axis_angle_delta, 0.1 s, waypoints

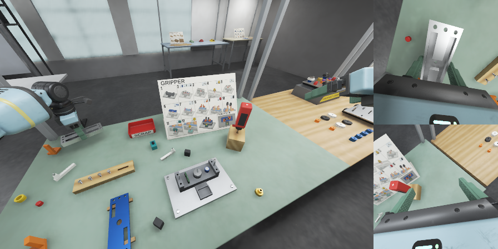R 517 -423 315, 71 -10 -70, -15 -99 0, 110. L 612 487 81, 0 0 -100, -77 -64 0, 58. Base. Head 0 40. Camera 191 0 488, 76 0 -64, 0 -100 0

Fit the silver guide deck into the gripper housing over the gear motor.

right position: 0.0 0.0 0.0
left position: 0.1 0.0 0.4; rotation: -0.11 0.70 -0.70 0.6; gripper: 4.8
base: 0.0 0.0 0.0
head: 0.1 0.1
